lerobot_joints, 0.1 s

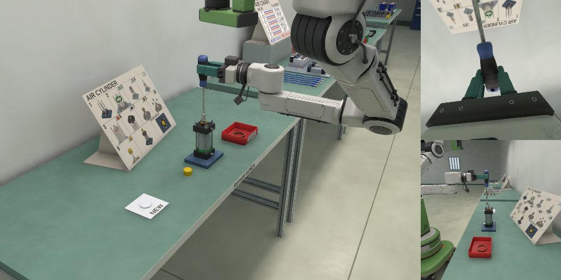R joints 105 52 -113 118 -45 3 88, 810 -104 360, 92 39 2, -39 92 -5, 32. Torso joints 569. Base. Camera -52 676 684, 65 -61 -45, -68 -73 1
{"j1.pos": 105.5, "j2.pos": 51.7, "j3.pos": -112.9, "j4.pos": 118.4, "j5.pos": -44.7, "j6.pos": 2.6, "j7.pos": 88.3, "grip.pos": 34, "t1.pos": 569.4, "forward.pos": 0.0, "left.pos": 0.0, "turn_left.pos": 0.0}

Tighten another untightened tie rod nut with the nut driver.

{"j1.pos": 103.6, "j2.pos": 50.7, "j3.pos": -108.4, "j4.pos": 113.2, "j5.pos": -41.7, "j6.pos": 16.9, "j7.pos": 84.7, "grip.pos": 0, "t1.pos": 569.5, "forward.pos": 0.0, "left.pos": 0.1, "turn_left.pos": 0.0}
